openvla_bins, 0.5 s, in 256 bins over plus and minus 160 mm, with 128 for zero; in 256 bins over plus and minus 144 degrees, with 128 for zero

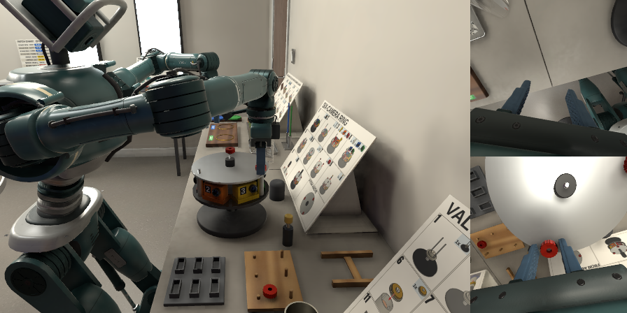R 65 25 804, 2 93 38, 8 -38 92, 36. L -86 -124 1139, 2 93 37, -49 33 -80, 62. Base. Camera 505, -2 -93 -37

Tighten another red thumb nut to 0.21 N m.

128 128 128 127 98 116 83 128 128 128 128 128 128 144 128 128 128
